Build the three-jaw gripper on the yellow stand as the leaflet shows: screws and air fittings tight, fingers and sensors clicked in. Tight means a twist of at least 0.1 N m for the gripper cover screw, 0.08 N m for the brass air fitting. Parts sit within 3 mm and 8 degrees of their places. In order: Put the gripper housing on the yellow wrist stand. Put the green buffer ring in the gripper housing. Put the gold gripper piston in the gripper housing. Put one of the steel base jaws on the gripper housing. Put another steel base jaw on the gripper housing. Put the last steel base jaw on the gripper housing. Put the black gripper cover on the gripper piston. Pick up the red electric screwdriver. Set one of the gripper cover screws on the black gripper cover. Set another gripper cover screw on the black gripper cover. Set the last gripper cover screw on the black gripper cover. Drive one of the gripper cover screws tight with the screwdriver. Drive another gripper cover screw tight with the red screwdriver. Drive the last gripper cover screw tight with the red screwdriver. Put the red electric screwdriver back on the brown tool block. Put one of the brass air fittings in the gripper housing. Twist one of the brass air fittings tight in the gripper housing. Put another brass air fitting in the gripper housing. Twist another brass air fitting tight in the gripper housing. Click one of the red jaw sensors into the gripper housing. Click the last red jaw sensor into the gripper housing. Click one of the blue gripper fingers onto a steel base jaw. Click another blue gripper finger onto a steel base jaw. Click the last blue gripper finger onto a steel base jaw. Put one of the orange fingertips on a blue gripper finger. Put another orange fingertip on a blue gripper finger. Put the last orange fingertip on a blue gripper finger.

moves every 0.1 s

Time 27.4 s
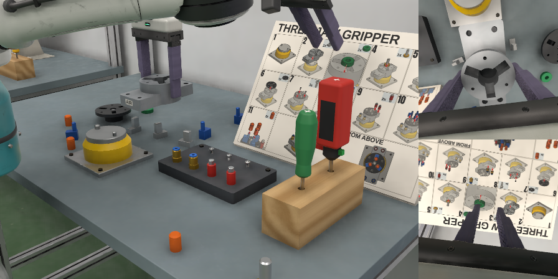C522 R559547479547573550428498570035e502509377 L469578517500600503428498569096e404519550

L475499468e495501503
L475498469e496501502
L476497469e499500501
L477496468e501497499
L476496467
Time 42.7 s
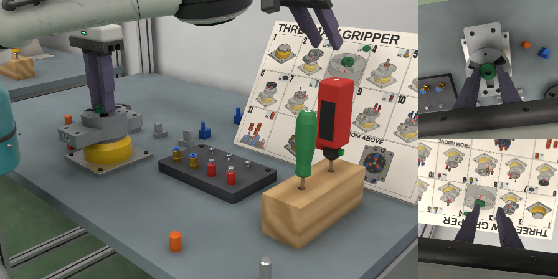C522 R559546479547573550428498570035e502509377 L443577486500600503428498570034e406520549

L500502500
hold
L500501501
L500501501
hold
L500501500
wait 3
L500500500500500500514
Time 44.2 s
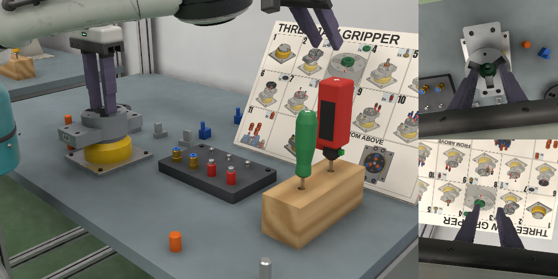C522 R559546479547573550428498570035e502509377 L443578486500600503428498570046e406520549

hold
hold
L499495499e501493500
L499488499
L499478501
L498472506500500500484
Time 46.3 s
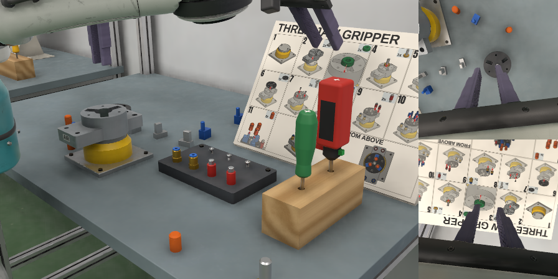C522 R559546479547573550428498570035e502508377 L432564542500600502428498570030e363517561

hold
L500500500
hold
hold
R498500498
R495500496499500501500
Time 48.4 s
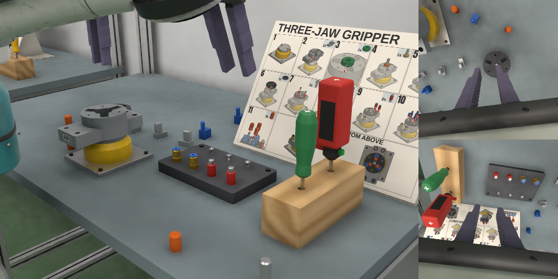C522 R511549436521595524429498571035e495504350 L432565542500600503428498570030e363517561

R470503467493500507500
R475503462493500507500
R479504457493500508500
R487507456493500508500
R496509457492500507500
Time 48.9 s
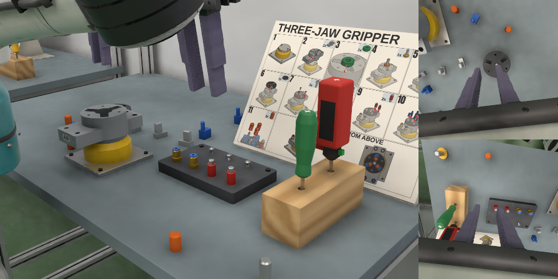C522 R500552415509599512430498571035e489506338 L432564542500600503428498570030e363517561

R506511457492500507500
R513512458493500507500
R517513459494500506500
R518514459495500504500
R519514459
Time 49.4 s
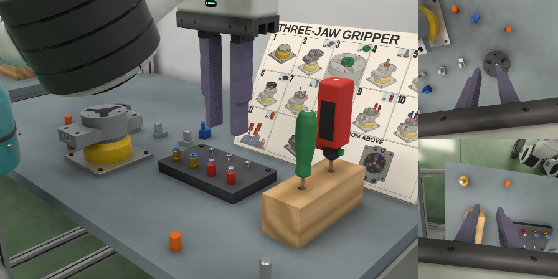C522 R508558392498600502430497571035e482512327 L432564542500600503428498570030e363517561

R519515459
R517518461
R515522464
R513527472
R510530480
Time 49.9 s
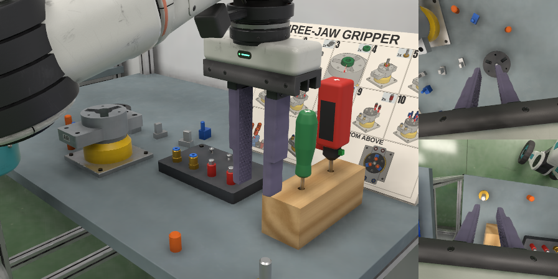C522 R516571373498600502430497571035e470517316 L432564542500600503428498570030e363517561

R506531489
R503530497
R501526501
R501520501
R500513500
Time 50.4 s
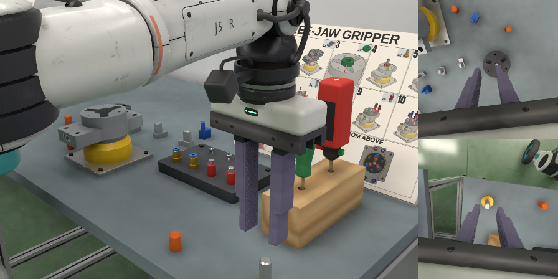C522 R517585372498600502430498571035e468518315 L432564542500600503428498570030e363517561

R501508500
hold
R500501500
hold
hold
R500508500
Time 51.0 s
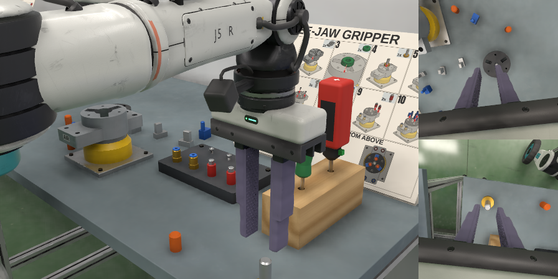C522 R517586372499600502430498571035e468518315 L432564542500600503428498570030e363517561

R501516501
R502520501
R503521502
R502520502
R501518501
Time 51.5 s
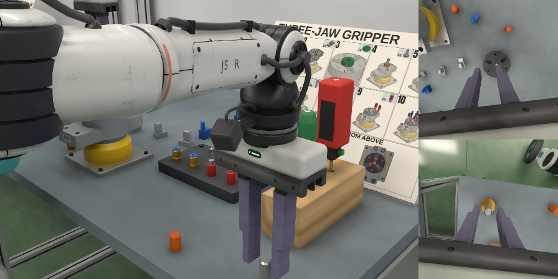C522 R518597372498600502430498571035e470519316 L432564542500600503428498570030e363517561

R501510500
R500503500
hold
R500500500500500500465
hold
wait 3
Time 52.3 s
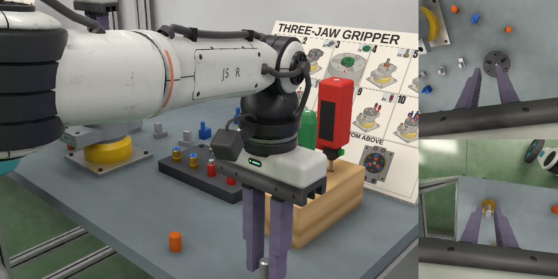C522 R518599372499600502430498571015e470519316 L432564542500600503428498570030e363517561

hold
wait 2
R500497500
R499493500
R500487501
R500483501
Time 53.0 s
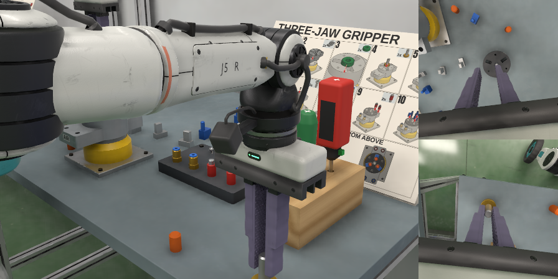C522 R518596372499600502430498571015e470519316 L432564542500600503428498570030e363517561

R500475500
R500468499
R499462502
R497459507
R490462517
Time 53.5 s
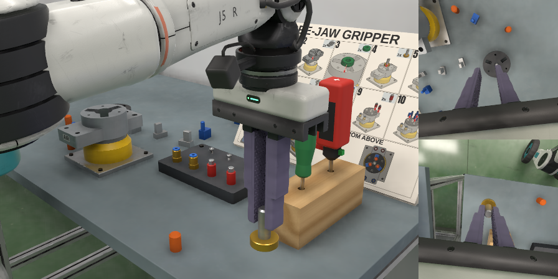C522 R517578374499600502430498571015e470518316 L432564542500600503428498570030e363517561

R482468526
R477478533
R474487537
R473493540
R472495541e522493524
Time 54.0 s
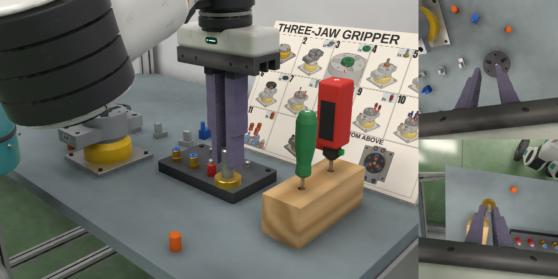C522 R505567392499600501430499571015e479516324 L432564542500600503428498570030e363517561

R472495541e523492527
R472495541e523493530
R473497541e523494534
R473498542e523493538
R473498542e521492542
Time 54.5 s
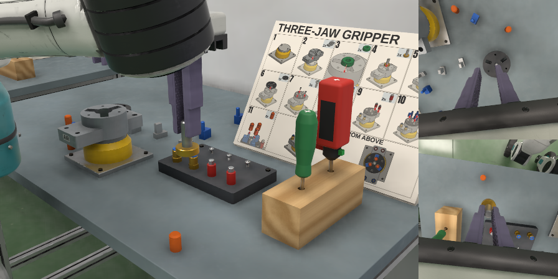C522 R491565415499600501430499571015e492512342 L432564542500600503428498570030e363517561

R471498541
R470497540
R470496540
R471497539
R473497539
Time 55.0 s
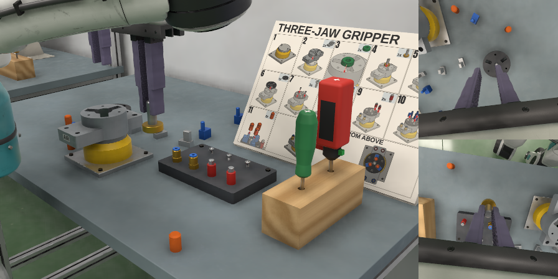C522 R475564437499600501430498571015e501508368 L432564542500600503428498570030e363518561

R473498541
R472498543
R472499543e494491551
R473499541e490491548
R473497538
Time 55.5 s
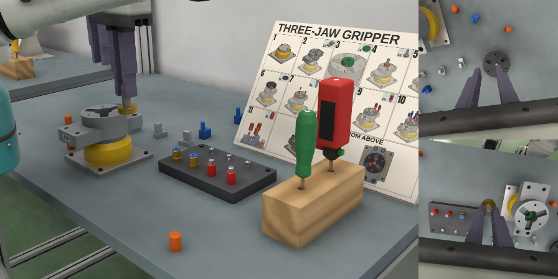C522 R461563460499600501430499571015e499504397 L432564542500600503428498570030e363517561

R473496537
R474497537
R476500536
R479503532
R482506527
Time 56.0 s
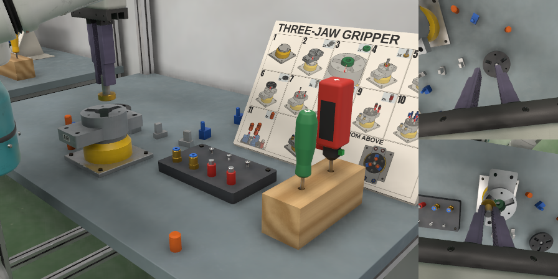C522 R447563480499600501430498571015e490502419 L432564542500600503428498570030e363517561

R489511517
R495514508
R499512504
R500508502
hold
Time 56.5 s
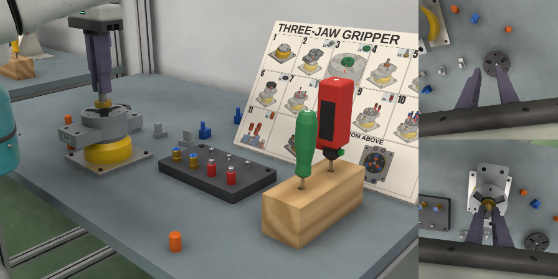C522 R444569485499600502430498571015e488505424 L432564542500600503428498570030e363517561

R500501500
hold
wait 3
R500501499
R500502499
R500503500
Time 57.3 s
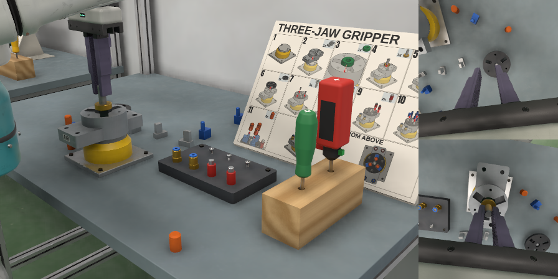C522 R444570485499600502430498571015e488506424 L432564542500600503428498570030e363517561

R500504500
R500504500
R500503500
R500503501
R500504501e500498500
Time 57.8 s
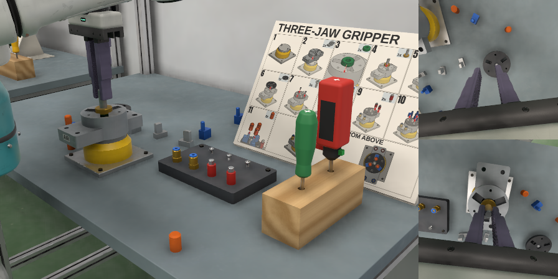C522 R444573485498600501430498571015e488507424 L432564542500600503428498570030e363517561

R500503501
R500503501
R500504501
R500503501
R500503501
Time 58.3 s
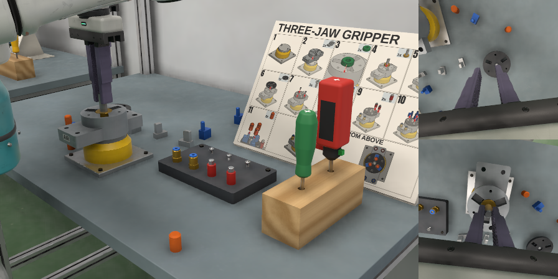C522 R444574485499600501430498571015e488507424 L432564542500600503428498570030e363517561

R500503501
R500503501
R500503501
R500500500500500500500
hold
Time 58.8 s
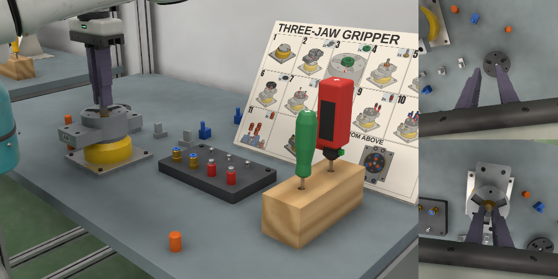C522 R444575485498600501430498571015e488508424 L432564542500600503428498570030e363517561

R500498501
hold
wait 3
R500499500
hold
R500500500
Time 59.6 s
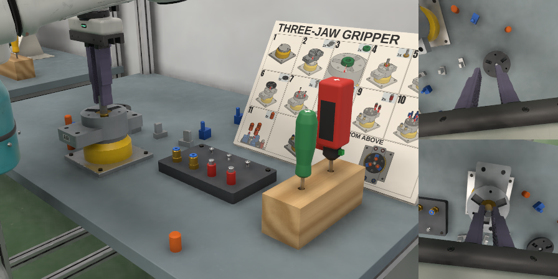C522 R444575485499600501430498571015e488508424 L432564542500600503428498570030e363517561

R500501500
R500503500
R500503500
R500502500
R500502500
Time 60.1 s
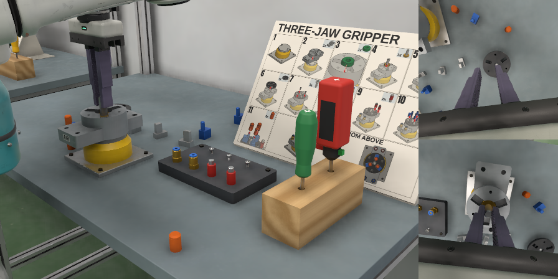C522 R444577485498600501430498571015e488508424 L432564542500600503428498570030e363517561

R500503500
hold
R500501500
R500501500
R500501500
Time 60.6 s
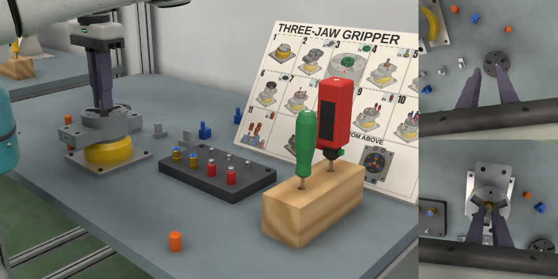C522 R444578485498600501430498571015e488509424 L432564542500600503428498570030e363517561

R500501500
hold
hold
R500501500500500500515
hold
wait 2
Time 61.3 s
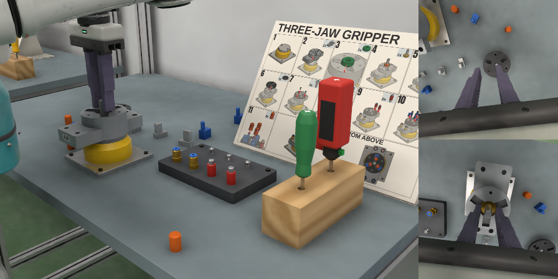C522 R444578485499600501430498571030e488509424 L432564542500600503428498570030e363517561

hold
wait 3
R500496500
R500491500
R500485499
R500478499
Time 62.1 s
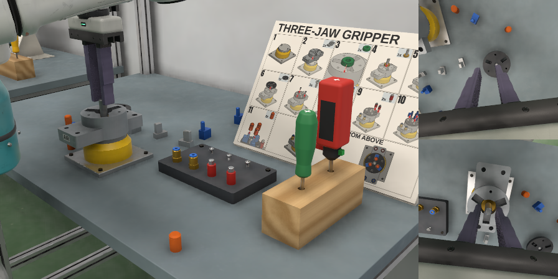C522 R444573485499600501430498571030e488507424 L432564542500600503428498570030e363517561

R500470499
R502463499
R513461495
R525463488500500500540
R534472481e514487472
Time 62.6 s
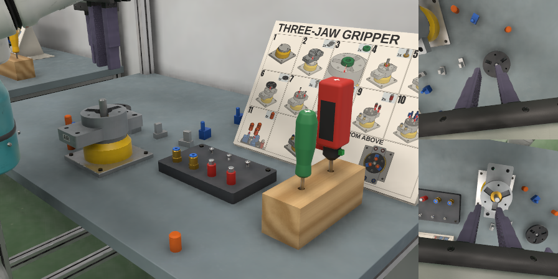C522 R452554481498600502430498571030e489499419 L432564542500600503428498570030e363517561

R539481477
R543485477
R545487477e513493464
R545489476e509488462
R544488475e508492464
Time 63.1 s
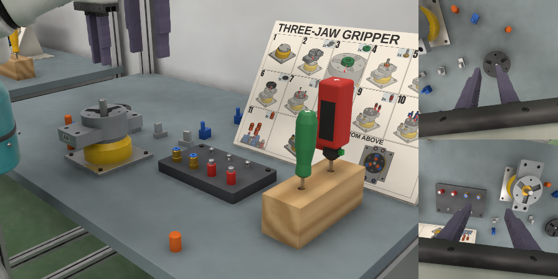C522 R475546468498600502430497571070e497495399 L432565542500600503428498570030e363517561

R544488475e507497468
R545488476e503491469
R544490477e501492472
R542491478e501498476
R542495478e502503479
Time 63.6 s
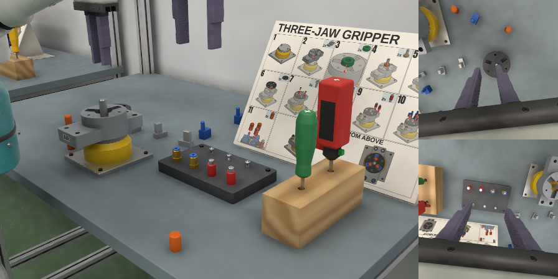C522 R498541454498600502430497571070e498492383 L432564542500600503428498570030e363517561

R543497477e500499480
R544499477e499496481
R545498477e499498485
R546499478e500502489
R546501478
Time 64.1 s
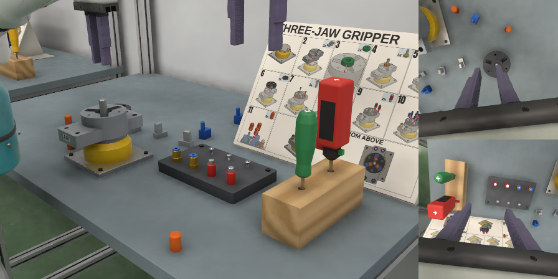C522 R523540441498600502430497571070e498493374 L432564542500600503428498570030e363517561

R546501477
R545500476
R540500478
R535501481
R529500485
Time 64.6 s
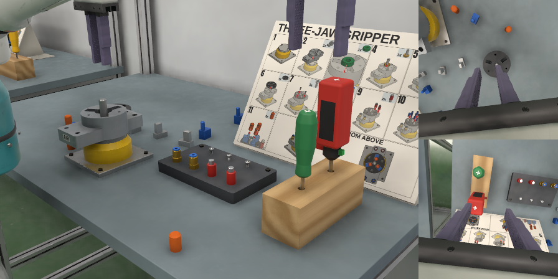C522 R544540429498600502430497571070e499495374 L432564542500600503428498570030e363517561

R523500489
R516500493
R509500497
R504500499
hold
hold
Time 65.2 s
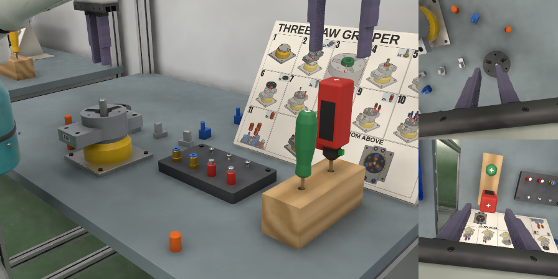C522 R550540426498600501430498571070e499495377 L432564542500600503428498570030e363517561

L505503496
L510506491
L518511487
L525514484
L529517481
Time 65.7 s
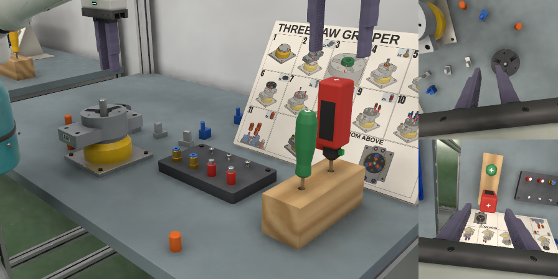C522 R550540426499600501430498571070e499495377 L439569536500600503428498570030e371518561

L529519481
L526522482
L520525483
L512531489
L506535495e503511498
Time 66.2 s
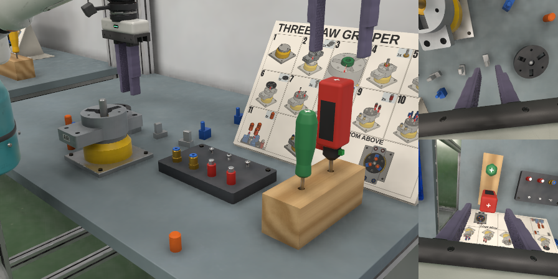C522 R550540426499600501430498571070e499495377 L451582527499600503428498570030e385524558

R500500500 L502529498
L501519499
L500510500
hold
L500500500
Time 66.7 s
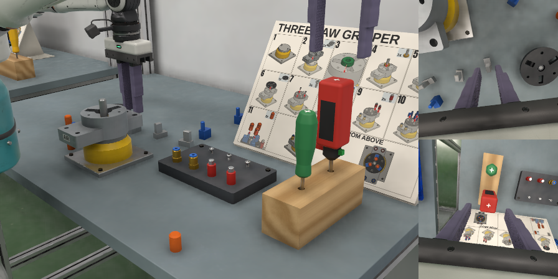C522 R550540426499600501430498571070e499495376 L452591527500600503428498570030e385527558

hold
L500501500
L501508500
L502516501
L502521501
L501520501
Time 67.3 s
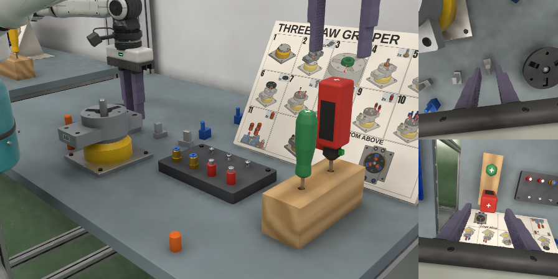C522 R550540426499600501430498571070e499495376 L452597527500600503428498570030e385530557

L500512501
L500504500
hold
L500500500500500500470
hold
hold
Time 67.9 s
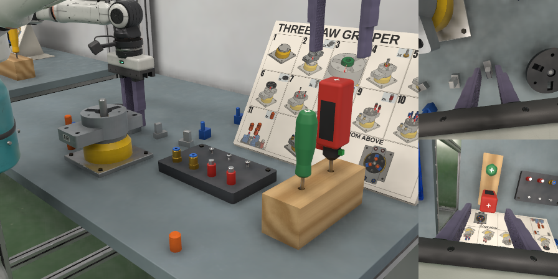C522 R550540426499600501430498571070e499495376 L452601527500600503428498570030e385531557

hold
hold
hold
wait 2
L501495500
L501489500
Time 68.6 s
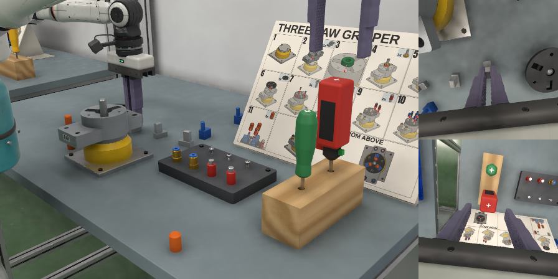C522 R550540426499600501430498571070e499495376 L453599527500600503428498570009e385531557

L501479499
L501470500
L501463501
L500460501
L499459500e503480501
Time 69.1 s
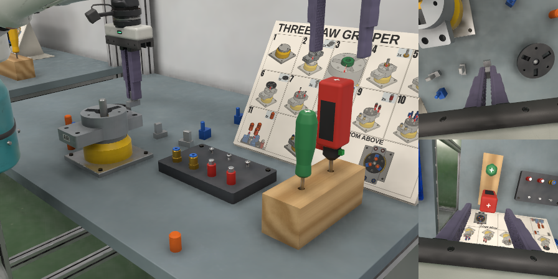C522 R550540426499600501430498571070e499495376 L453581527500600503428498570009e386525558

L498459498
L498461492
L499466483
L498478473
L497489464
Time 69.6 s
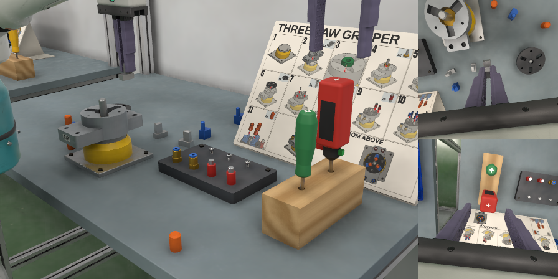C522 R550540426499600501430498571070e499495376 L452564518500600503428498570009e390516557

L497496460e518489493
L497499459e518484492
L497501457e521489490
L498505458e523497489
L499513467
